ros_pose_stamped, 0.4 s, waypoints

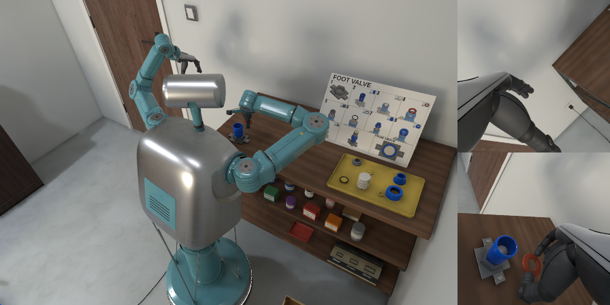R 446 29 111, 2 1 -100, 78 62 2, 21, tips 17 22 107, 17 70 108, 6 45 64. L 440 368 261, 0 0 -100, -100 0 0, 96, tips 15 12 123, 21 -106 124, 4 -106 125. Base. Camera -436 -739 999, 51 54 -67, 66 -75 -10
right_pose: {position: {x: 0.4464, y: 0.0289, z: 0.1113}, orientation: {x: 0.436, y: 0.900, z: 0.009, w: 0.006}}
right_gripper: {position: 0.0207}
right_thumb: {thumb_x: 0.0170, thumb_y: 0.0218, thumb_z: 0.1066}
right_index: {index_x: 0.0173, index_y: 0.0703, index_z: 0.1079}
right_middle: {middle_x: 0.0062, middle_y: 0.0448, middle_z: 0.0643}
left_pose: {position: {x: 0.4398, y: 0.3684, z: 0.2615}, orientation: {x: -0.707, y: 0.707, z: 0.000, w: 0.000}}
left_gripper: {position: 0.0960}
left_thumb: {thumb_x: 0.0151, thumb_y: 0.0120, thumb_z: 0.1231}
left_index: {index_x: 0.0212, index_y: -0.1056, index_z: 0.1242}
left_middle: {middle_x: 0.0041, middle_y: -0.1062, middle_z: 0.1253}
base: {forward: 0.0000, left: 0.0000, turn_left: 0.000}

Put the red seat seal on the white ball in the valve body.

right_pose: {position: {x: 0.4330, y: 0.0818, z: 0.0963}, orientation: {x: 0.400, y: 0.916, z: 0.014, w: 0.008}}
right_gripper: {position: 0.0055}
right_thumb: {thumb_x: 0.0168, thumb_y: 0.0239, thumb_z: 0.1056}
right_index: {index_x: 0.0179, index_y: 0.0657, index_z: 0.1063}
right_middle: {middle_x: 0.0062, middle_y: 0.0449, middle_z: 0.0642}
left_pose: {position: {x: 0.4395, y: 0.3683, z: 0.2614}, orientation: {x: -0.707, y: 0.707, z: 0.000, w: 0.000}}
base: {forward: -0.0001, left: 0.0000, turn_left: 0.000}
